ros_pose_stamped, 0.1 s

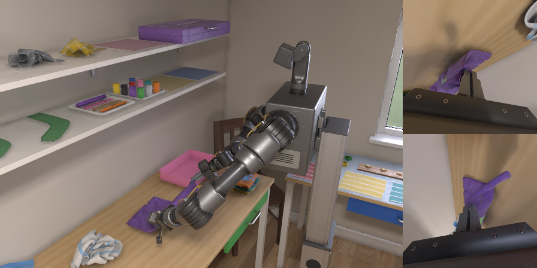R 561 -133 169, 72 28 -63, -59 -23 -77, 3. L 592 214 107, 57 -53 -62, 82 36 45, 4. Base. Camera -166 1439 1152, 37 -85 -38, -91 -41 2
right_pose: {position: {x: 0.5607, y: -0.1326, z: 0.1691}, orientation: {x: -0.746, y: 0.511, z: -0.243, w: 0.353}}
right_gripper: {position: 0.0030}
left_pose: {position: {x: 0.5916, y: 0.2139, z: 0.1068}, orientation: {x: 0.566, y: 0.701, z: -0.031, w: 0.432}}
left_gripper: {position: 0.0036}
base: {forward: 0.0000, left: 0.0000, turn_left: 0.000}

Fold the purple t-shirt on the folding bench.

right_pose: {position: {x: 0.5280, y: -0.1300, z: 0.1393}, orientation: {x: -0.757, y: 0.520, z: -0.224, w: 0.327}}
right_gripper: {position: 0.0043}
left_pose: {position: {x: 0.5644, y: 0.2151, z: 0.0808}, orientation: {x: 0.573, y: 0.710, z: -0.029, w: 0.409}}
left_gripper: {position: 0.0000}
